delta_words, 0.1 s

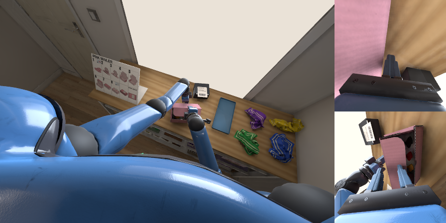R 147 705 377, 4 71 71, -4 71 -70, 40. L 154 823 516, 23 97 -1, 6 0 100, 0. Camera 874, 0 88 47, 100 0 0

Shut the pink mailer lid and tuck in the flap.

R down 5 away 1 tipaway 0 close 3 L right 0
